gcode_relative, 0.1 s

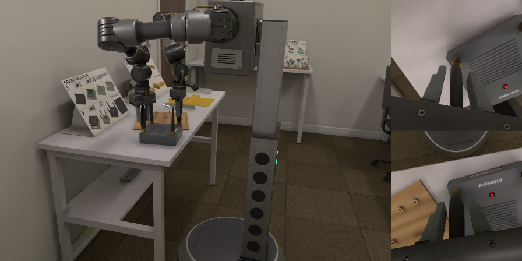R 308 -43 118, 0 0 -100, -8 100 0, 34. L 428 111 118, 0 -1 -100, -57 -82 1, 34. Base. Camera -197 1456 596, 25 -91 -34, -96 -28 2

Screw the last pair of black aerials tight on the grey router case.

T1 G91 G1 X0.0 Y-0.3 Z-0.1 A-0.1 B0.0 C11.4 S33.8
T2 G91 G1 X0.4 Y-1.1 Z-0.1 A0.4 B0.0 C11.1 S33.8
